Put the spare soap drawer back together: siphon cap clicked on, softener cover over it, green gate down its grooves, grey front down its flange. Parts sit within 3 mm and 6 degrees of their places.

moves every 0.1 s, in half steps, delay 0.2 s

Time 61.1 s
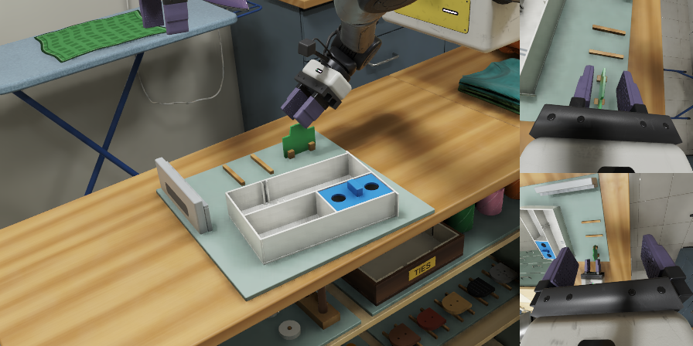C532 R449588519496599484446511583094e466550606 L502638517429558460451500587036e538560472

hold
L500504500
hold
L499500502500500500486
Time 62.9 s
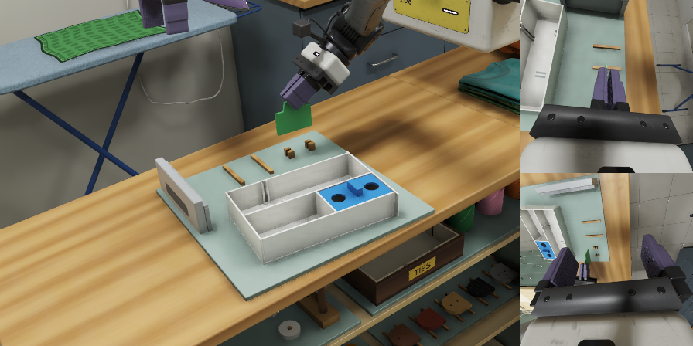C532 R449588519496599484446512583094e466550606 L500625511423558473467500594003e552546461

L489500465501538498500e573522427
L489500463500538500500e575530428
L489500463500540500500e573520440
L488500462500540500500
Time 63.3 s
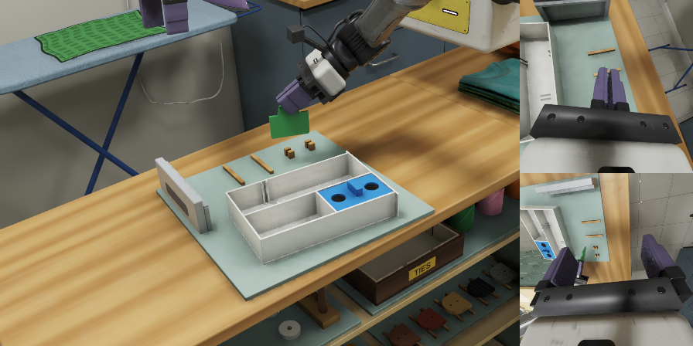C532 R449588519496599484446512583094e467550606 L497625505418558495494500600003e566549447

L488500462500538500500
L489498463500538500500
L490500461500538500500
L490500461500538500500
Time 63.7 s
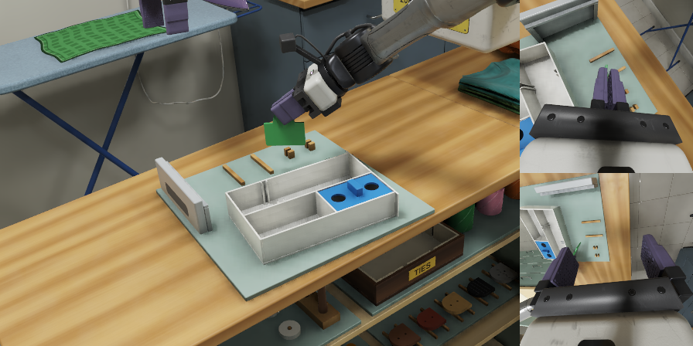C532 R449588519496599484446512583094e467550606 L495625497420557517522500598003e578550440

L492500462500538500500
L491498464500538500500
L492500462501538498500
L492500462501538498500
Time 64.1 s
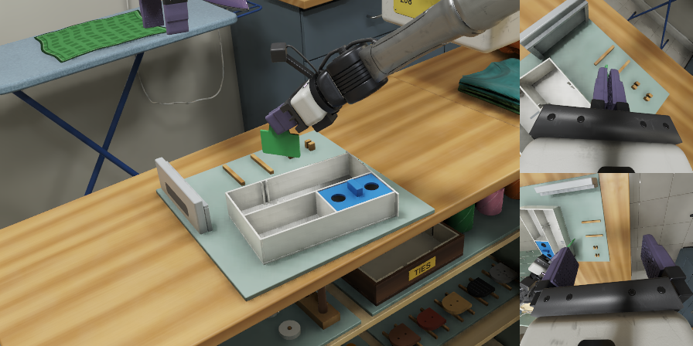C532 R449588519496599484446512583094e467550606 L493625489428557539548501588003e585552436

L491500464500538500500
L494500468500538500500
L496500473500538500500
L497502479500538500500
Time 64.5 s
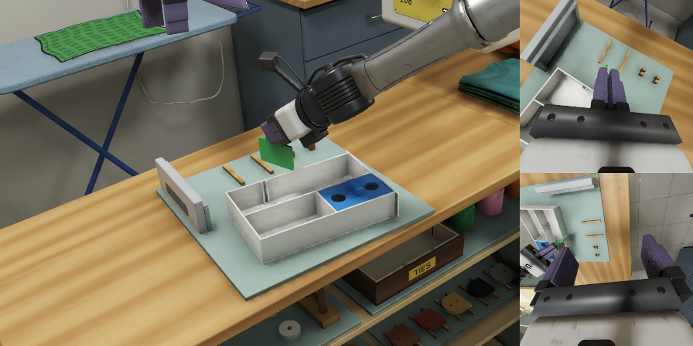C532 R449588519496599484446512583094e467550606 L491625481441558557570500571003e585556435

L500502482502538501500e484536496
L501502485500534500500e487540495
L499502484500530500500e482534500
L495504475500518500500e483522503
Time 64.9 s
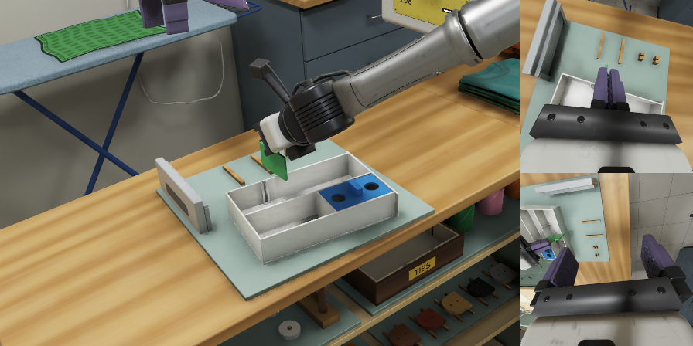C532 R449588519496599484446511583094e466550606 L491625477459557571587500550003e582563434

L490504466e487512503
L493506470
L496510482
L497508492500500500500
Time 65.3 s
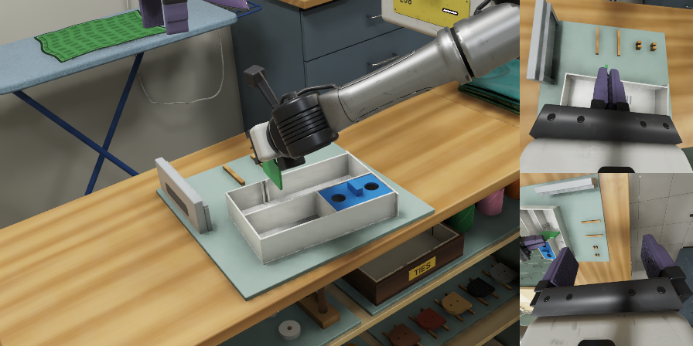C532 R449588519496599484446511583094e466550606 L490625471467557575592500540003e580566435

L498502499
hold
hold
hold
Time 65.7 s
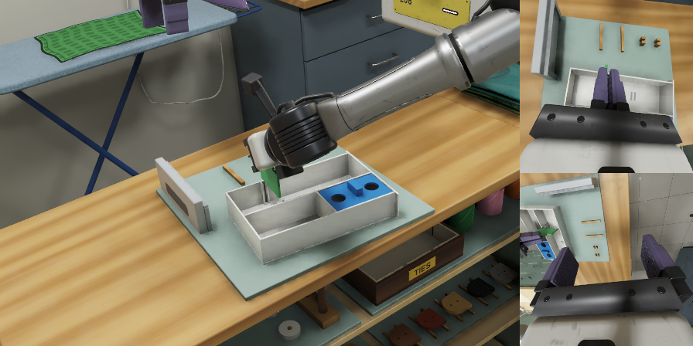C532 R449588519496599484446512583094e467550606 L489627469467557575592500540003e579567435

L500504500
L501510498
L503512499
L503512499
L500512500499500497500
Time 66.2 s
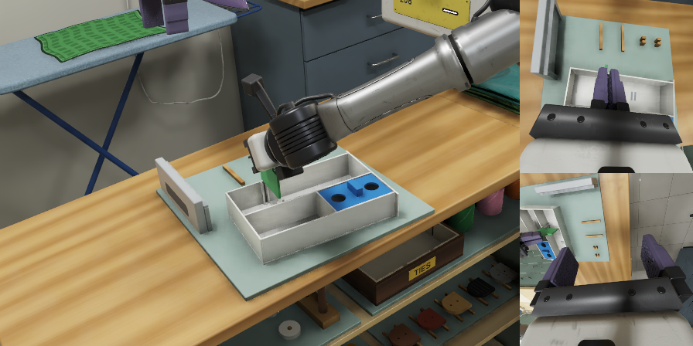C532 R449588519496599484446512583094e466550606 L490628469467557575592500540003e579568434

L498512499
L500512500500500500500
L500512500
L500510500
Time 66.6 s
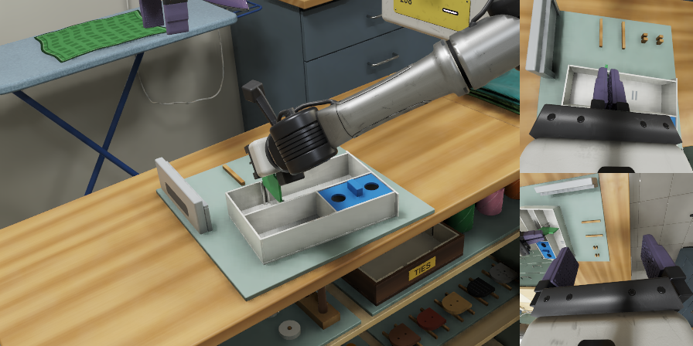C532 R449588519496599484446512583094e467550606 L490630469468558575592499540003e579569435

L500510500
L500512500
L500512500
L500512500
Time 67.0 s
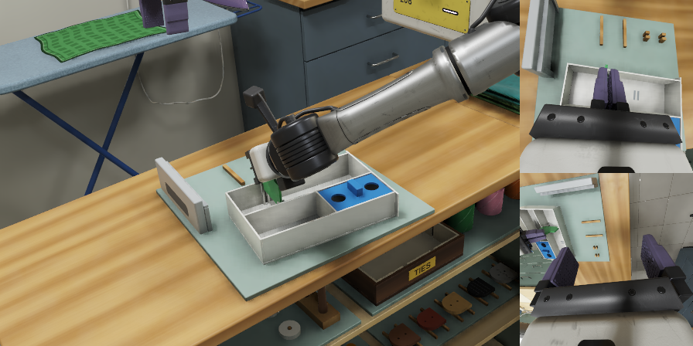C532 R449588519496599484446512583094e466550606 L490633469467558575592500540003e578571434

L500512500
L500512500
L500510500
L500512500
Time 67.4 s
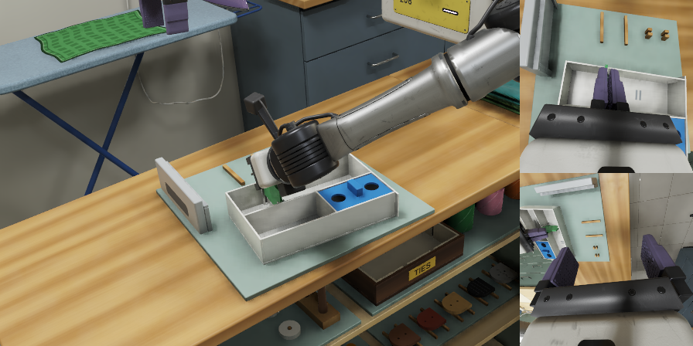C532 R449588519496599484446512583094e466550606 L490635469467558575592500540003e578572434

L500512500
L500512500
L500510500
L500510500
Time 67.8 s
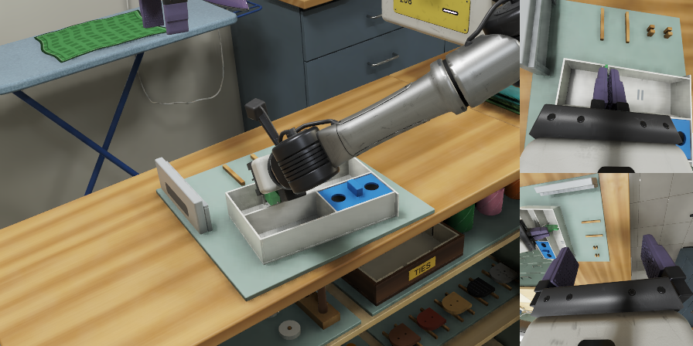C532 R449588519496599484446512583094e466550606 L490638469467558575592500540003e578574434

L500510500
L500508500
hold
hold
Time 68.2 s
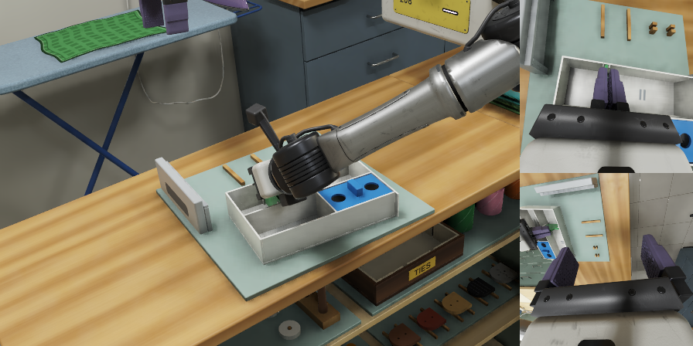C532 R449588519496599484446512583094e466550606 L490640469467558575592500540003e577575434

L500502500500500500517
hold
hold
hold
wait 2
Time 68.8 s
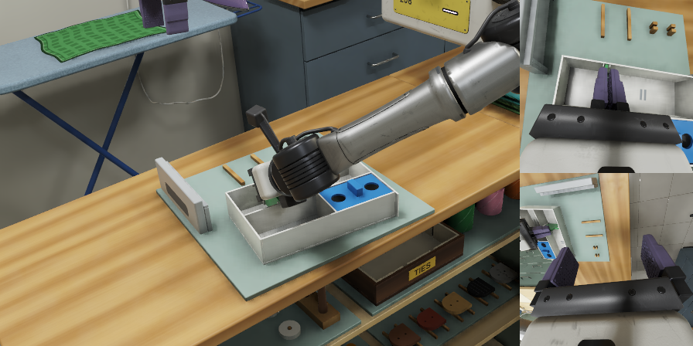C532 R449588519496599484446512583094e466550606 L490640469467557575592500540007e577576434

hold
hold
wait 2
L500476500
L495452502e498464504
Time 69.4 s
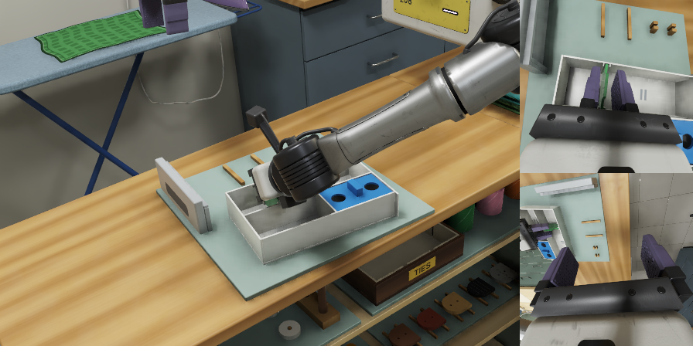C532 R449588519496599484446512583094e466550606 L490640469467557575592500540020e577576434

L467448508498498499500e479464514
L437460518496496498524e451480527
L415478526496494498500e432496537
L406492526498492499500e423506546
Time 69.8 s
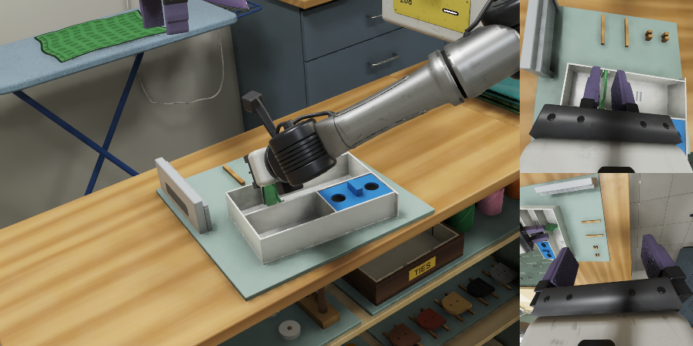C532 R449588519496599484446512583094e467550606 L486632470467558574591500541020e573570437

L406498526498492499500
L406498526498492499500
L413500525498494499500
L425502520496494500500
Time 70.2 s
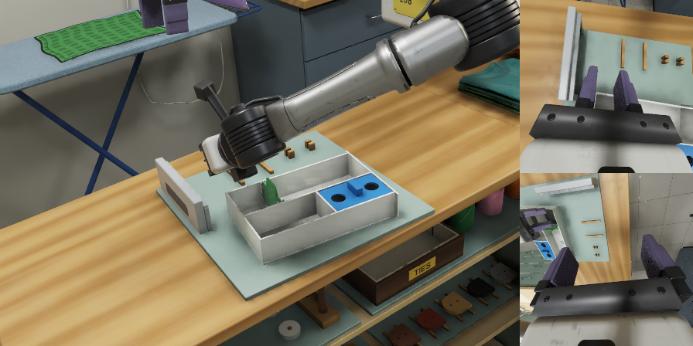C532 R449588519496599484446511583094e467550606 L467630476464560572589500545036e557572448

L440500517
L453500512498496499500
L469502509500496500500
L481500506
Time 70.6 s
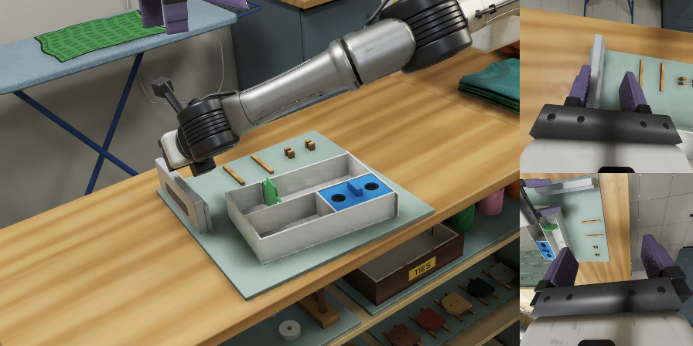C532 R449588519496599484446511583094e467550606 L452629480462561569588500548044e546577458

L491500500
hold
hold
hold
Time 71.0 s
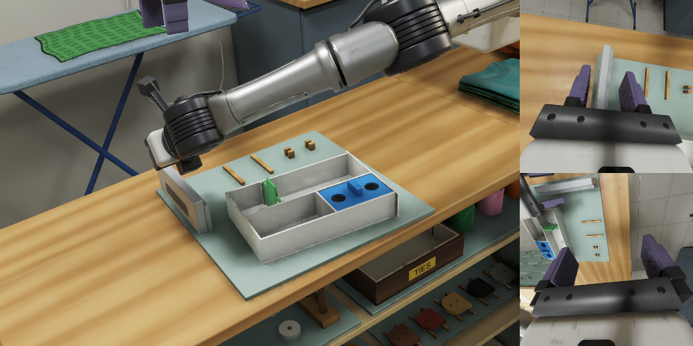C532 R449588519496599484446512583094e466550606 L448630481461561569587500549044e544579461

L500516500
L500532500
L502538501
L500532500500500500482
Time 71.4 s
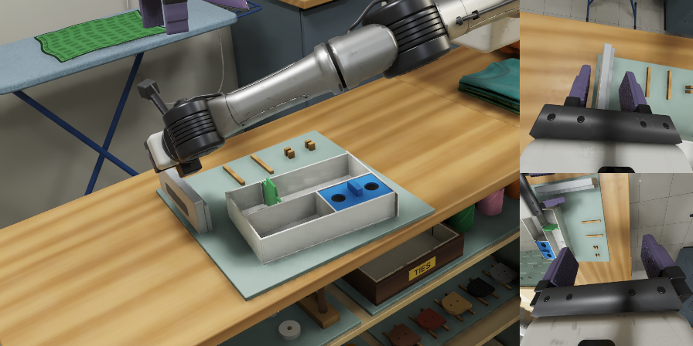C532 R449588519496599484446512583094e466550606 L448633481461561569587500549044e543581461

L500526500
L500520500
hold
L500504500
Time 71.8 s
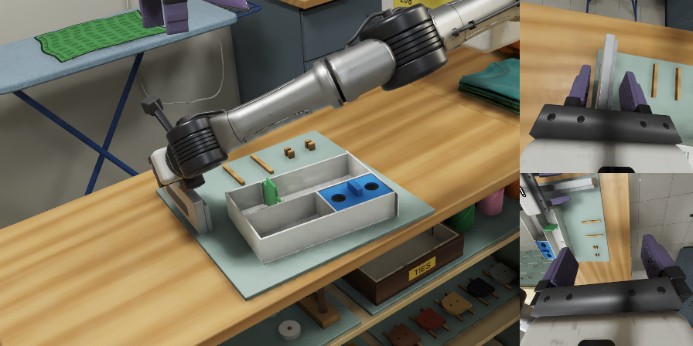C532 R449588519496599484446512583094e467550606 L448639481461561569587500549042e543585462

hold
L500500500498500499474
hold
L500500500500500500500
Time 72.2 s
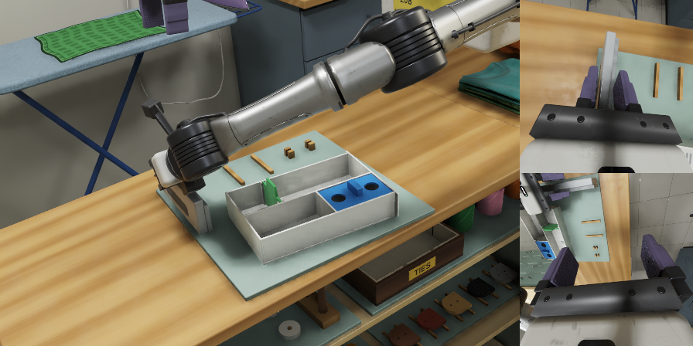C532 R449588519496599484446512583094e467550606 L448639481461562569587500549017e543585462

hold
hold
hold
L500472500
Re500498500 L502442501e506454492
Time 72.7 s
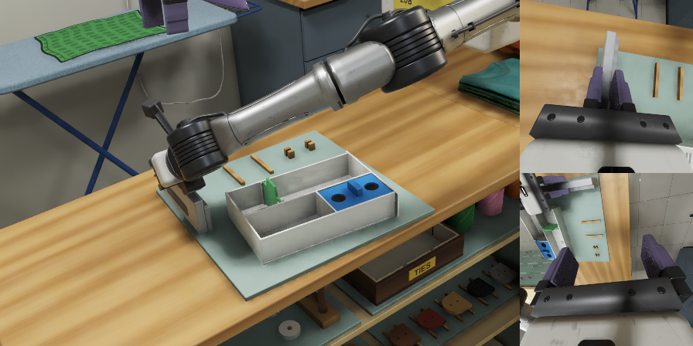C532 R449588519496599484446512583094e467550606 L448639481461562568587500549015e543585462

L507412499e515428483
L517404497500498500500
L524424497500488500500
L526456497500476500500
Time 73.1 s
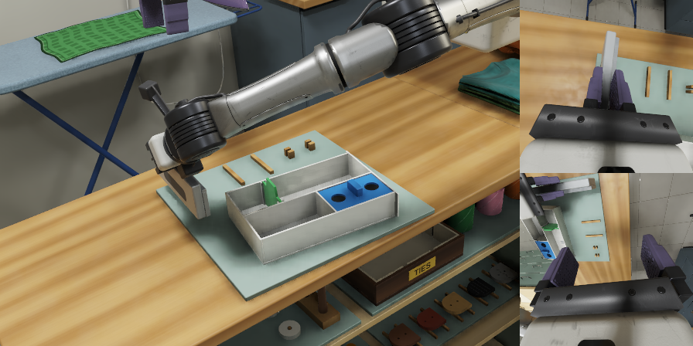C532 R449588519496599484446512583094e466550606 L449626481461562568587500550015e546572458

L525480499500466500500
L521488497500462500500
L522492496500462500500
L525494495500462500500
